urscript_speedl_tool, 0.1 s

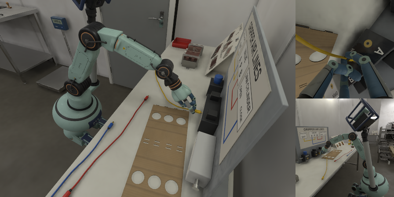R 225 561 536, 58 77 -26, 71 -64 -30, 17, tips 0 28 102, 10 4 148, -10 3 148. Base. Camera 618, 1 67 74, 100 -1 0

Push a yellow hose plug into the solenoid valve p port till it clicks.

speedl(in_tool([0.000, 0.000, 0.000, 0.00, 0.00, 0.00]), a=5)
rq_move(230)
set_thumb([0.000, 0.000, 0.000])
set_index([-0.043, -0.002, -0.034])
set_middle([0.042, 0.010, -0.031])
set_base([0.000, 0.000, 0.00])
